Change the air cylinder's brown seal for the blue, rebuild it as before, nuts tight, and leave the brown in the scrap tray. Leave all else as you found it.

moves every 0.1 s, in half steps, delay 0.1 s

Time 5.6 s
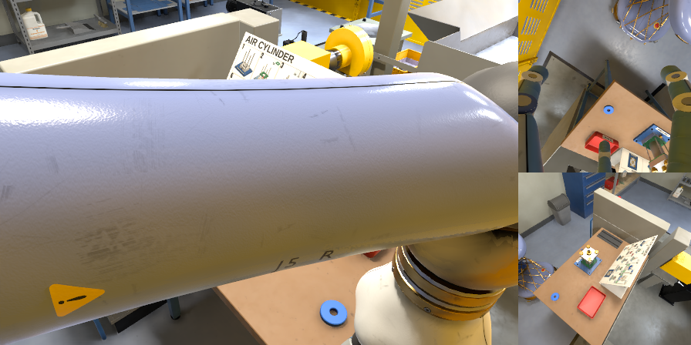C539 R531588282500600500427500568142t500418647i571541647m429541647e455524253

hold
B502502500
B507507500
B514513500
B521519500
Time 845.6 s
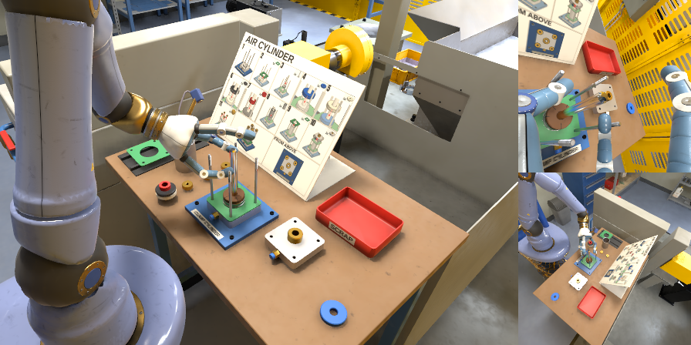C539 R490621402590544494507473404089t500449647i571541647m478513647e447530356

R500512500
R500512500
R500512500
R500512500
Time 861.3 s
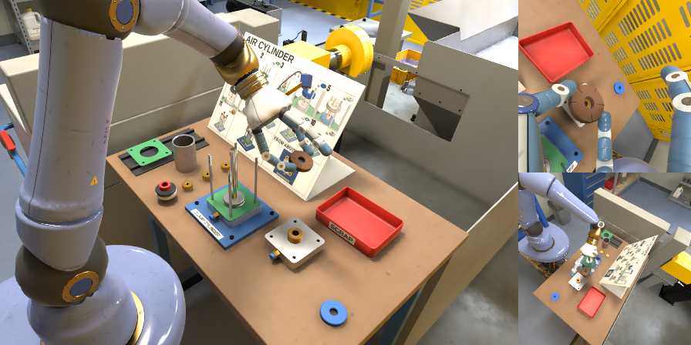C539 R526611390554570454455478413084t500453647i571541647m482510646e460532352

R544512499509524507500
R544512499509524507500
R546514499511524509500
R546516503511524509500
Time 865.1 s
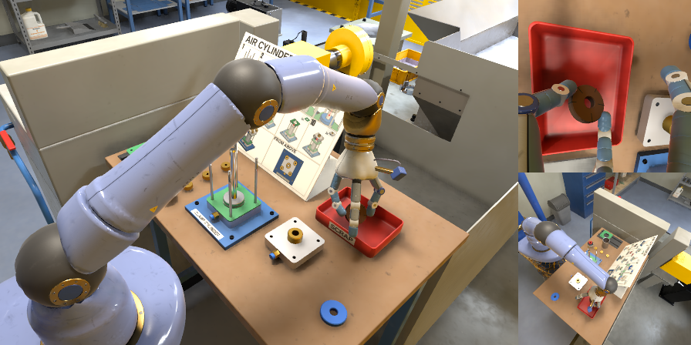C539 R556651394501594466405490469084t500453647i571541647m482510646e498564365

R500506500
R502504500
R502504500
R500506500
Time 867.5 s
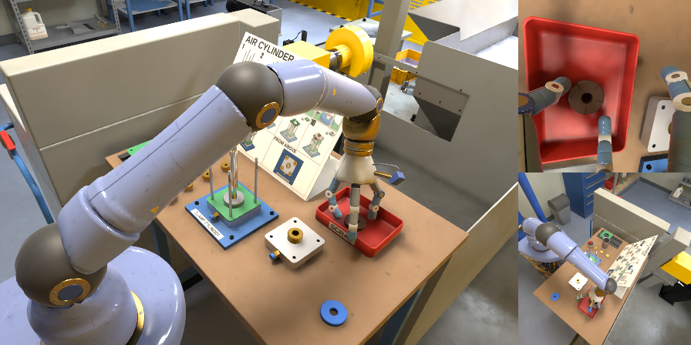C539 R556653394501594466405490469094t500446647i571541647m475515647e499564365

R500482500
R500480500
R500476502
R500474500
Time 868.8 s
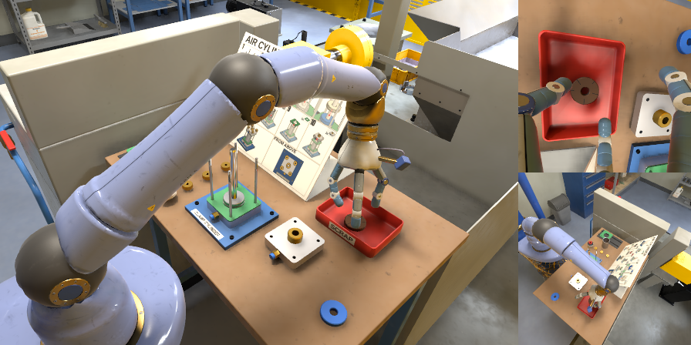C539 R556643394501594466405490469092t500450647i566538647m468518647e497561364

R500480498500512498500t500505500i491495500
R499480494502518496500t500505500i491495500
R495480489504520496500t500504500i491495500
R494482481504522496500i491495500
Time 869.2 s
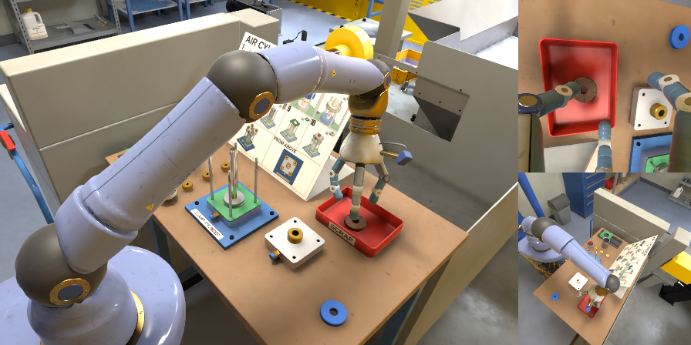C539 R556639394499595467403492479079t500459647i554531647m466520647e496559362

R493488473502524496500i491495500
R491492469502526496500i491494500
R491494467504528496500i490494500
R494496465505530494500i490494500
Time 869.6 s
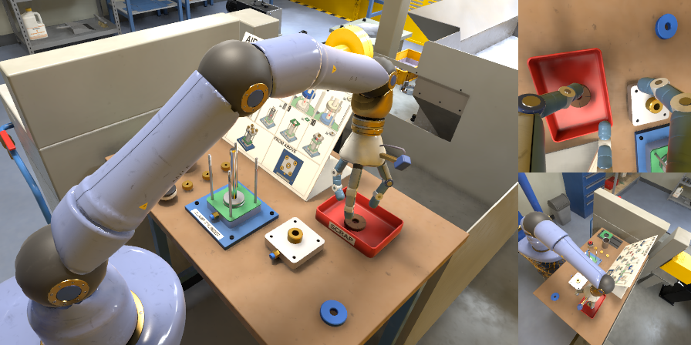C539 R554636388496596471400496498069t500462647i543525647m466520647e494554358

R492498463505530494500t500501499i499500499m502499499
R490500461504532496500t500505499i497498499m507496498
R488500461504532496500t500499500i496498500m500500499
R488498461505532494500i495497500m498501500
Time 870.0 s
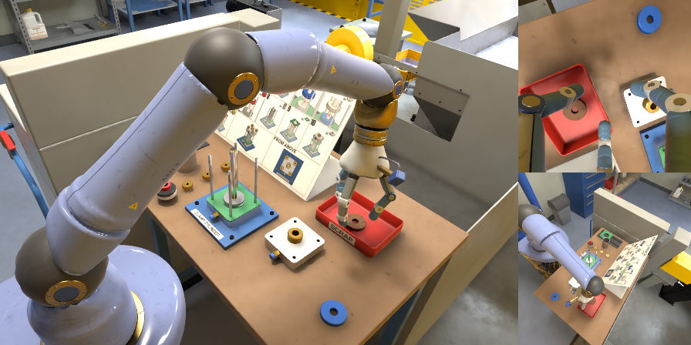C539 R552636380494597475402499521060t500464646i538522646m470517646e491548352

R486498460507534495500
R486496458507534495500t500499500m498501501
R488496459505534494500
R488498459505536494500
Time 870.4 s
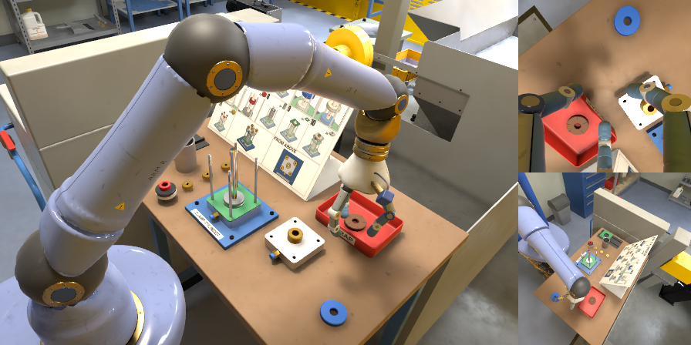C539 R549636371493598481411502546061t500461646i534519647m467519646e486543346

R491498457505536494500
R491498457507534495500
R491498457507534495500
R491500457505534494500
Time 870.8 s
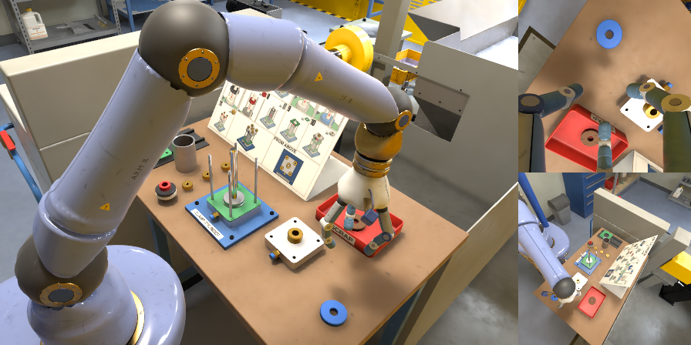C539 R546636362493599488427503568061t500461646i534519647m467519647e482538341

R489500457505534494500
R489500457505534494500
R488500461505532494500
R488504461504530496500
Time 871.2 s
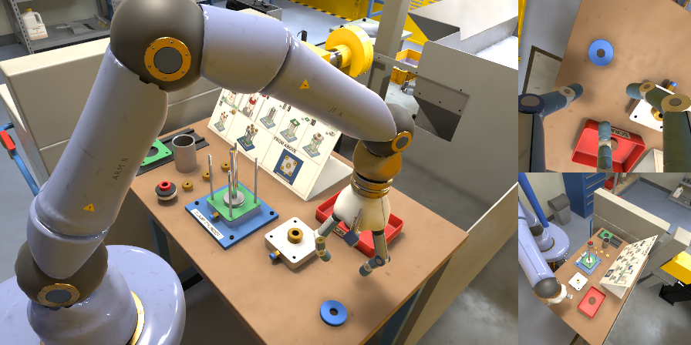C539 R544636352495600493447503585061t500461646i534519647m467519647e477535337

R490508463504530496500
R491512467505530494500
R491514473505528494500
R492518481504526496500
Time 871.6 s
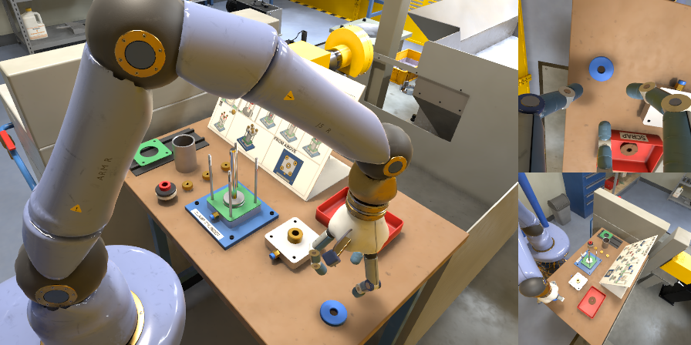C539 R541638345498600498468501595061t500461646i534519647m467519647e474533334

R496524485504524496500
R497526492502514498500
R496524496
R500522498
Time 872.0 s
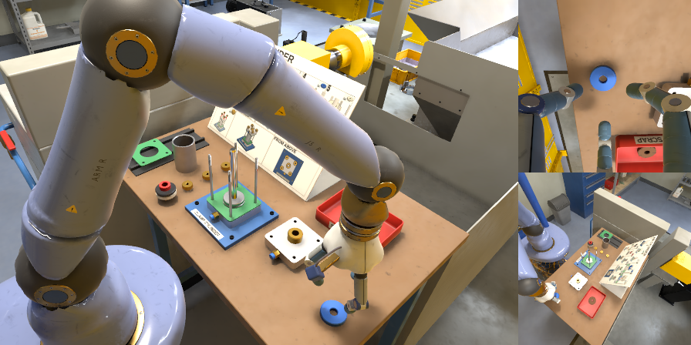C539 R540643342500600500482500598061t500461646i534519647m467519647e475534334

R500520498
R500518500
R500514502
R500508502
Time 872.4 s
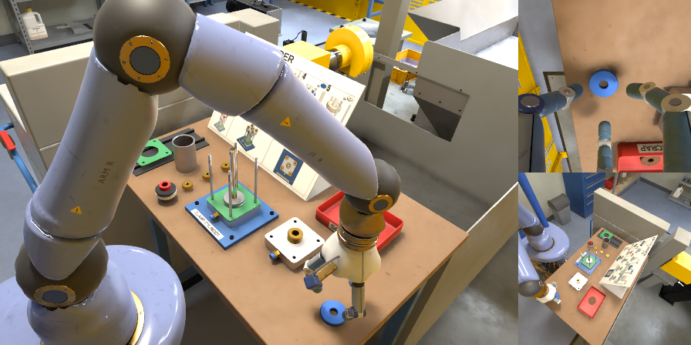C539 R540648342500600500481500598061t500461646i534519647m467519647e477535334

hold
R500500500
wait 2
R500504498
R498510498
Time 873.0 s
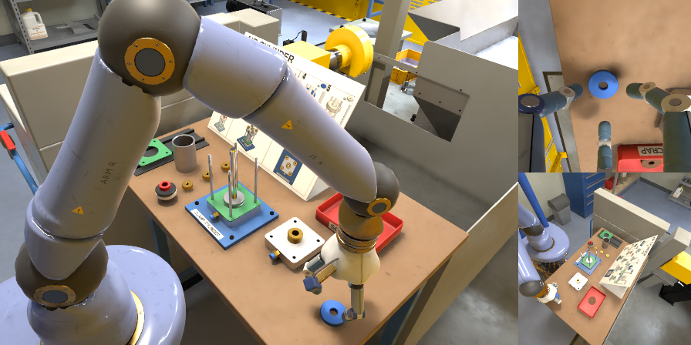C539 R540649342500600500481500598061t500461646i534519647m467519647e478535334

R498518496
R498520496
R498522498
R498522500
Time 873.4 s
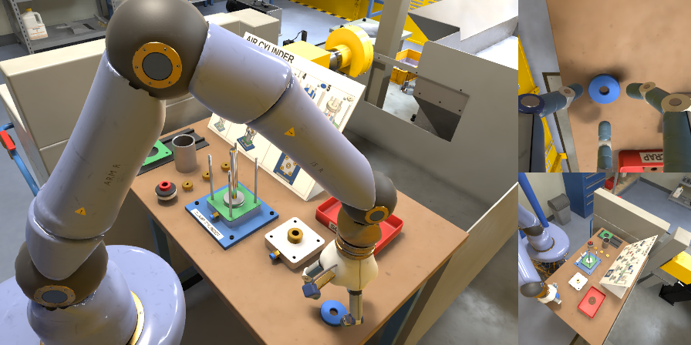C539 R540653341500600500481500598061t500461646i534519647m467519647e480536334

R500518498
R500512498
R500506498
hold
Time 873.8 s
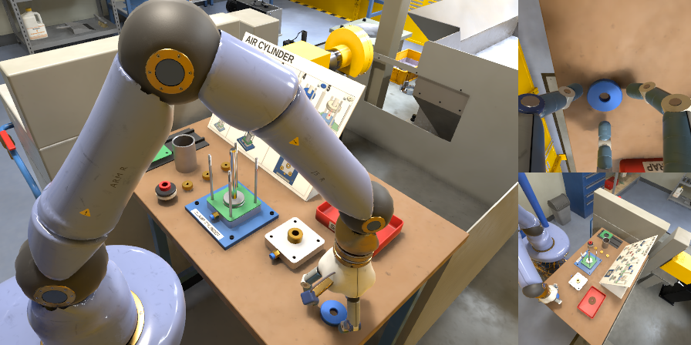C539 R540656341500600500481500598061t500461646i534519647m467519647e482537334

R500500500
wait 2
R500500500
R500502498
R500504498
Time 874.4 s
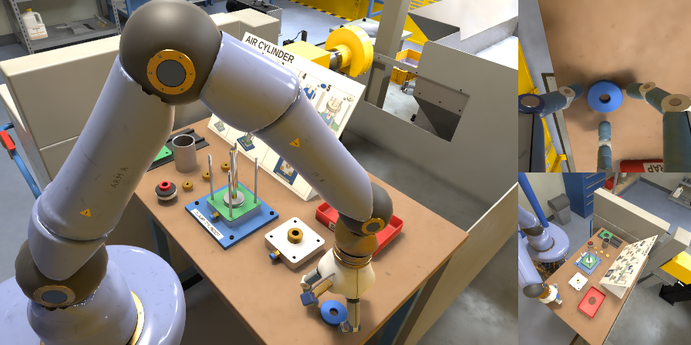C539 R540657341500600500481500598061t500461646i534519647m467519647e482537334

R500506500
R500506500
R500506500
R500504500
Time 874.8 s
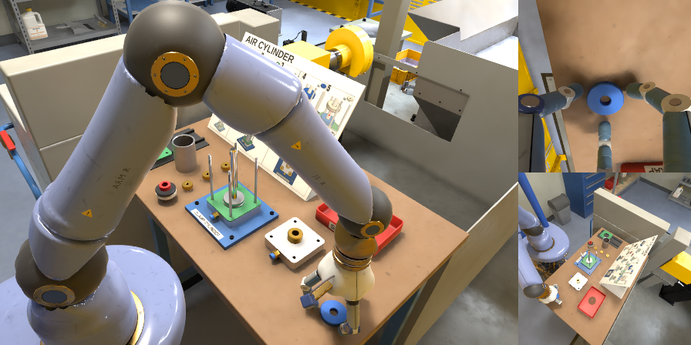C539 R540658341500600500481500598061t500461646i534519647m467519647e483538334

R498502500
R498504500
R500504500
R502504500
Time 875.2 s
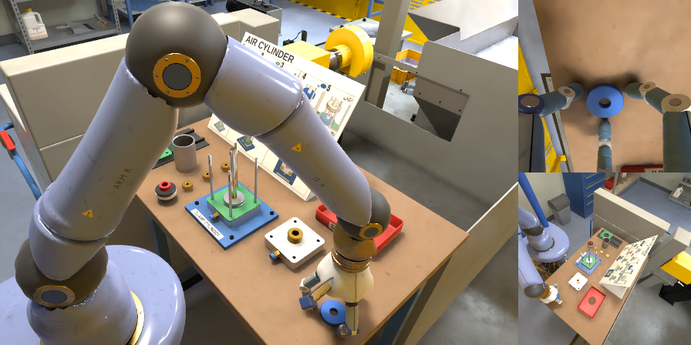C539 R540659341500600500481499598061t500461646i534519646m467519646e483538334

R500500500
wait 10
Rt500507500i495498500m504498500
Rm503498501
Rt500505500i496497500
R500500500i497498500
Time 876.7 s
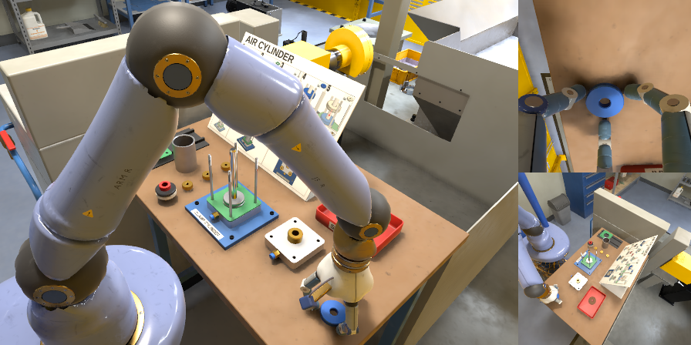C539 R540659341500600500481500598053t500467646i530518646m469518647e483538334

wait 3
Ri499499500
Rt500501500
Ri499498500
Rt500502500
hold
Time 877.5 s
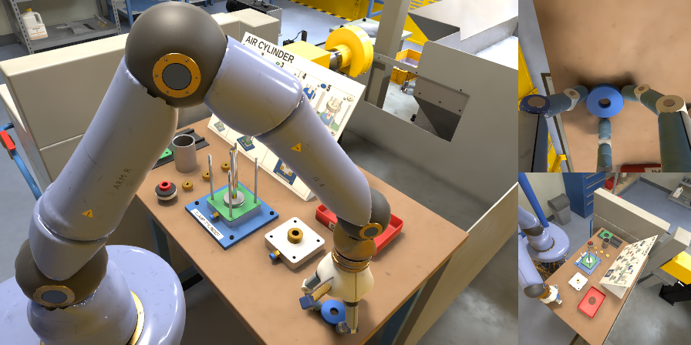C539 R540659341500600501481499598051t500468647i528516647m469518647e483538334

Ri498498500
hold
Rt500501500i498499499
hold
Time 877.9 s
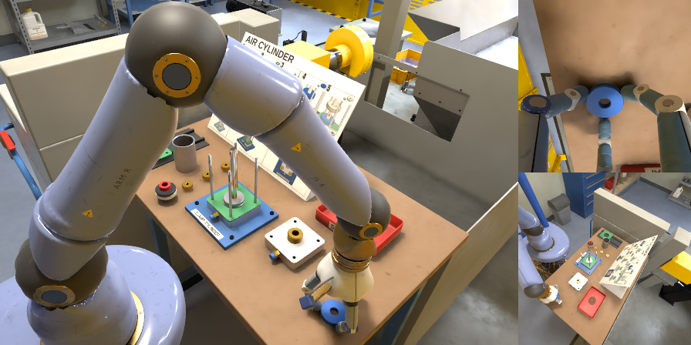C539 R540659341500600500481500598050t500468647i527516647m469518647e483538334

hold
Rt500499500i501501500
R500500500
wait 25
R500498500
hold
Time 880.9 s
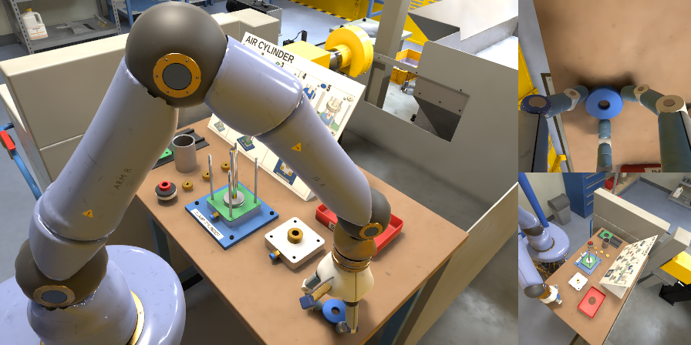C539 R540658341500600500481500598050t500468647i527516646m470518648e483538334

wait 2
Rm505497500
hold
Rm505497500
Rm505497499
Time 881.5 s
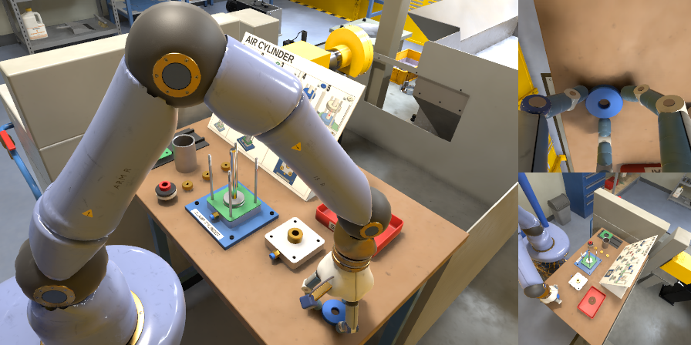C539 R540658341500600500481500598047t500468647i527516646m473515648e483538334

Rm505497499
Rm506496498
Rm507496498
Rt500502499m507496497
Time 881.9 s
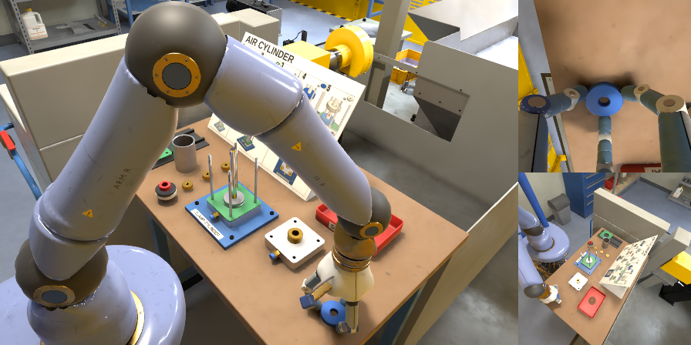C539 R540658341500600500481500598045t500467647i528516646m477514647e483538334

Rt500503499m506495498
Rt500504499i500500501m505495498
Rt500505498i499500501m504494498
hold
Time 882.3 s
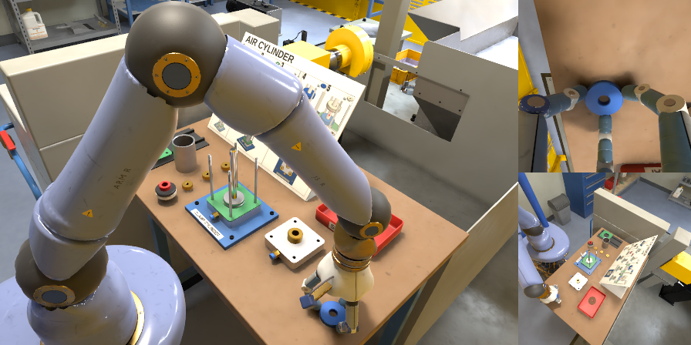C539 R540658341500600500481500598044t500467647i529516647m479513647e483538334

hold
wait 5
R500502500
R500504500
hold
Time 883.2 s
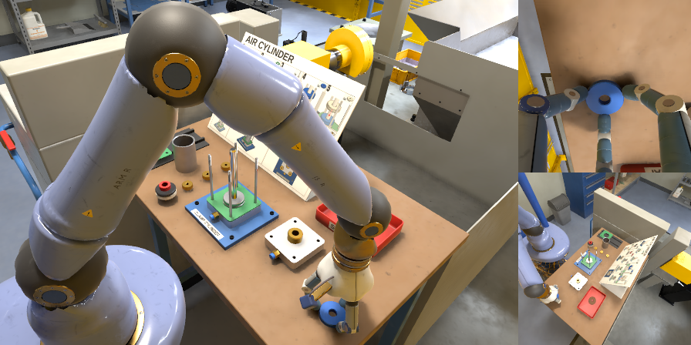C539 R540658341500600500481500598043t500468646i529517648m479511646e483538334

R500504502
hold
Rt500500501i498499499m499501501
Rt500500502i499499499m498503501
Rt500502502m498503502
Ri498499499m499503501
Rt500504500m500501500
Rt500505498i497498498m501500499
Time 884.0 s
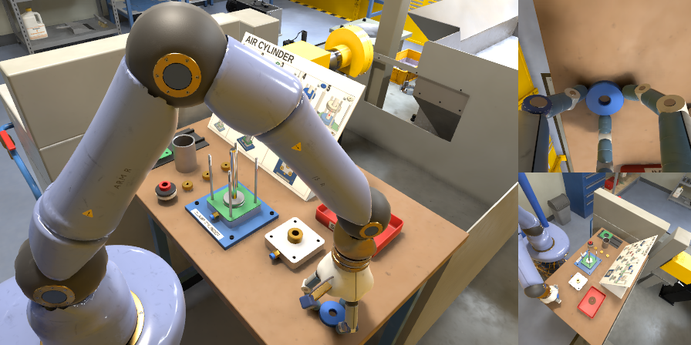C539 R540659341500600500481500598045t500468648i528517647m478514647e483538335

hold
Rt500500498i499498500m502497499
Rt500499498i498497501m503495499
R498498500t500499498i498496501m504494499
R500496498i498496501
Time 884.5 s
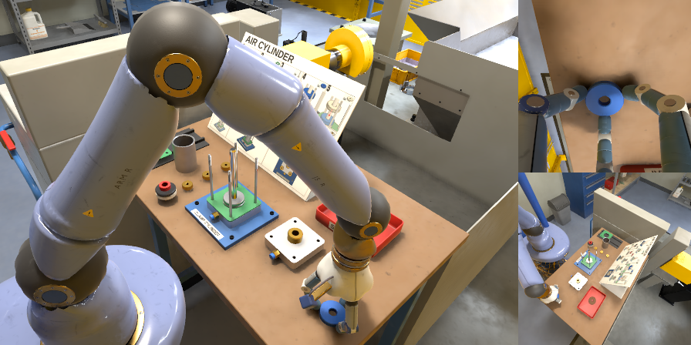C539 R540659341500600500481500598045t500466646i528516647m478511647e483538334

R502492498t500503500
R502490500t500505501i497498499m504499499
R500490500
R498490500
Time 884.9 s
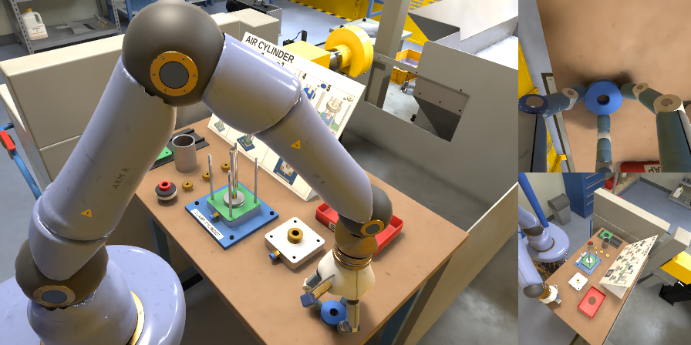C539 R540657341500600500481500598044t500466647i529515648m479511647e482538334

R500490500
hold
R500496500
R500498500
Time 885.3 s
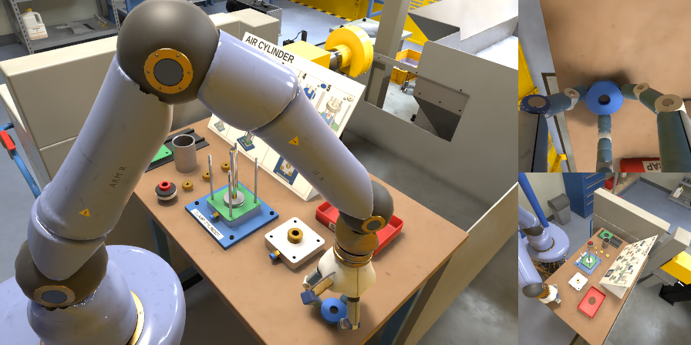C539 R540655341500600500481500598044t500467647i529515648m479512647e481537334

hold
hold
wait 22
R500488500
R500476500
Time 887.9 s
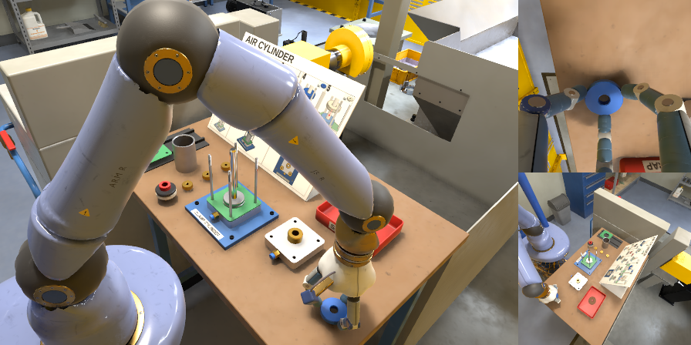C539 R540654341500600500481500598044t500467647i529515648m479512647e481537334

R498468500
R498462500
R500456502
R500452504
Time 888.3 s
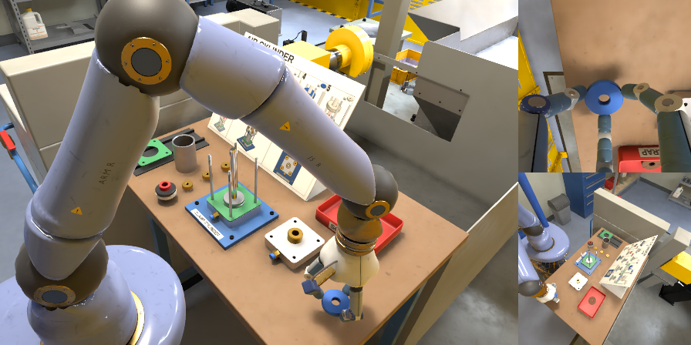C539 R540646341500600500481500598044t500467647i529515648m479512647e476534333

R497448508
R493446513
R486448521
R481450526
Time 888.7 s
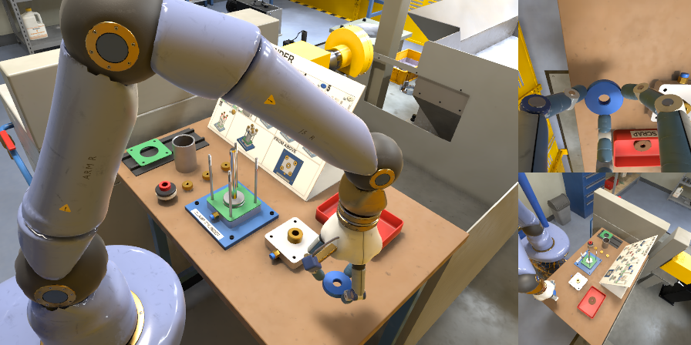C539 R538635344500600500481500598044t500467647i529515648m479512647e469531333

R474454535
R469456545
R465458549
R464458551
